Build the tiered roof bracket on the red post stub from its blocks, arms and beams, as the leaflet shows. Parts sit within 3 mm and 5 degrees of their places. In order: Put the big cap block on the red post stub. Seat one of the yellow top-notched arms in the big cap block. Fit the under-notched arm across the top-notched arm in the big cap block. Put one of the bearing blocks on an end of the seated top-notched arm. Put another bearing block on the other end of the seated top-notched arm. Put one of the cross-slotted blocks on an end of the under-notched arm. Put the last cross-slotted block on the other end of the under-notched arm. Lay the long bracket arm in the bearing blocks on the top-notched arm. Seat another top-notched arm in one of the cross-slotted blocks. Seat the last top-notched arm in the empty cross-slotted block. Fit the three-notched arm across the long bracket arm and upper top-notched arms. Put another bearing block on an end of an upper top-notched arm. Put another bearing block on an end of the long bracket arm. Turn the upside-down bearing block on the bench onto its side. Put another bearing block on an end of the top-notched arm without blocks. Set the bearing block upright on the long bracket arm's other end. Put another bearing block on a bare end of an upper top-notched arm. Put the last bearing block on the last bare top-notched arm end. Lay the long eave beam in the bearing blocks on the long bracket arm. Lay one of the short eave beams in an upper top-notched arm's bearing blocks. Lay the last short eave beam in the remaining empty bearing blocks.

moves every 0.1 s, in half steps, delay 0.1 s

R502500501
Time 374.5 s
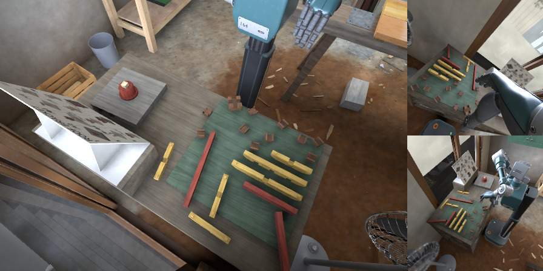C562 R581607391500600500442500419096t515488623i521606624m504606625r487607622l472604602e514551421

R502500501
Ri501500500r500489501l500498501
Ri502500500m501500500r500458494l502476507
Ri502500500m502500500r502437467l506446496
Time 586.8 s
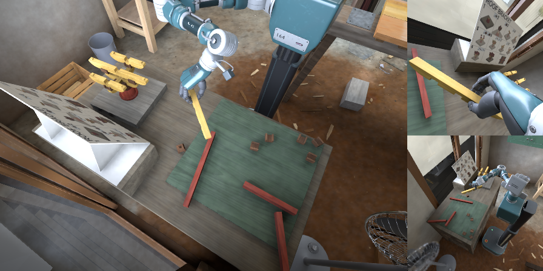C562 R484657375502600497404501473015t515532624i523562625m506562625r490542556l478542551e465617456

R399476569499530502500
R401480570500530500500
R402480568500530500500
R402484568499530502500
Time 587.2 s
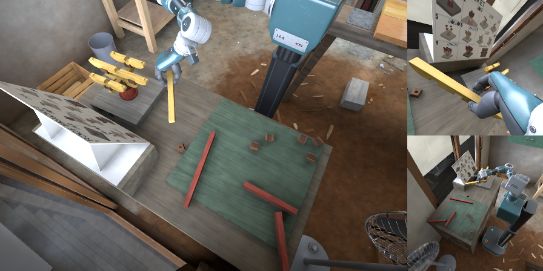C562 R459652391501600497400501498015t515532624i523562625m506562625r490542556l478542551e466615473

R401486570499530502500
R398488571499530502500e513494556
R398492573499530502500e513492550
R398494573499530502500e512496541
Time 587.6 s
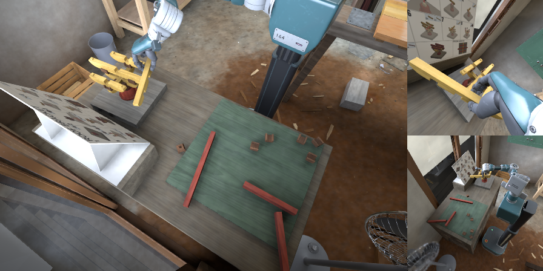C562 R439650404500600496402501517015t515532624i523562625m506562625r490542556l478542551e468614485

R399496569499530502500e508500529
R403496564499530502500
R423502552499524502500
R448510536499516502500
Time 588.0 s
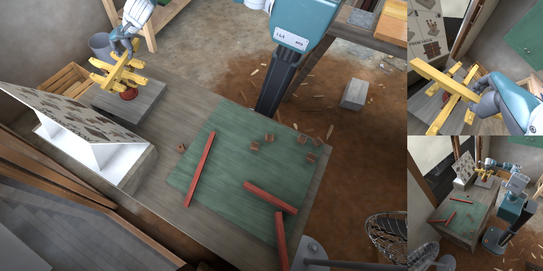C562 R417650419499600496408501539015t515532624i523562625m506562625r490542556l478542551e470614489

R477522517499508502500
R494532504
R503526499t500514496r500501500
R503514499499500502500
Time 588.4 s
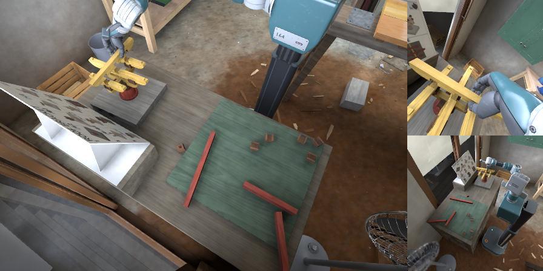C562 R412656422499600496410501543015t515532624i523562625m506562625r490542556l478542551e470616490

R503504499
hold
hold
hold
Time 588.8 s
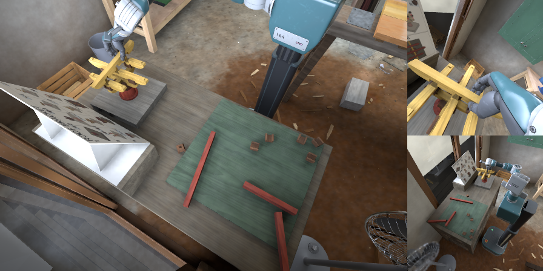C562 R412656422498600495410500543015t515532624i523562625m506562625r490543556l478542551e470616490

hold
hold
hold
R506496500
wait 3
R507506503494500504500
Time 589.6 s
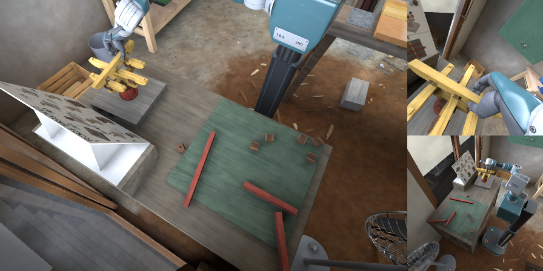C562 R412656422498600495410500543015t515532624i523562625m506562625r490543556l478542551e470616490

R511512504491500507500
hold
hold
R503498499
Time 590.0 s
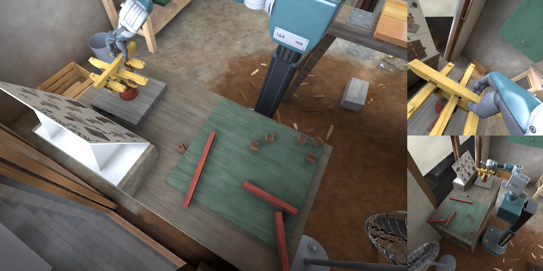C562 R413658422495600491410499543015t515532624i523562625m506562625r490543556l478542551e471616493

hold
hold
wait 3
R501500503497500501500
R501502503
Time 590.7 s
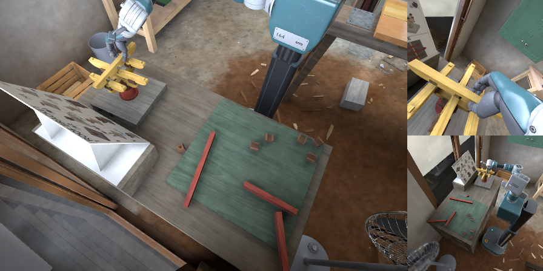C562 R413658422495599491410499543015t515532624i523562625m506562625r490543556l478542551e471616493

R503504503
R504504501
R502504501
R503506499
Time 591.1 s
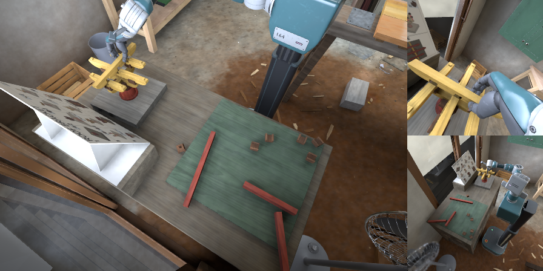C562 R413659423495599490410499543015t515532624i523562625m506562625r490543556l478542551e471616493

R504510500
R506510500
R504508500
Ri499492497m500493498
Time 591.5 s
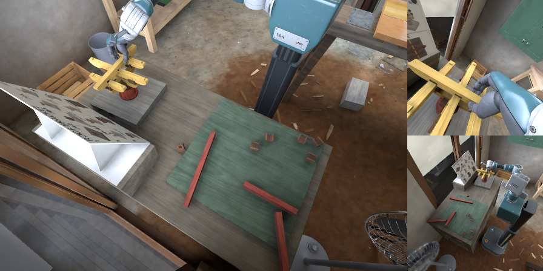C562 R413662422495599490410499543015t515532624i523562625m506562625r490543556l478542551e471616493

hold
hold
hold
hold
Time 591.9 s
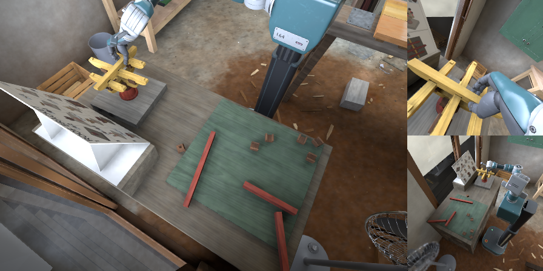C562 R413662422495599490410499543015t515532624i523562625m507562625r490543556l478542551e471617493

hold
R503500499502500501500
R501502498503500499500
R500504500
hold
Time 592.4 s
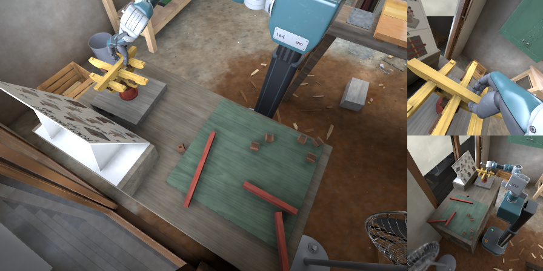C562 R413663422496600492410500543015t515532624i523561625m507562625r490543556l478542551e471617492

R504502501
R504504501
hold
Rt502515495i499493498
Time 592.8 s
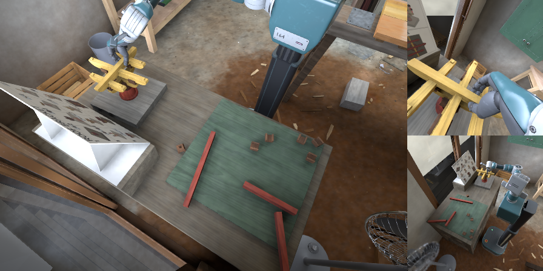C562 R413664422495600492410500543015t515531624i523561624m507562625r490543556l478542551e471617493

hold
hold
hold
R502494501
R502490501
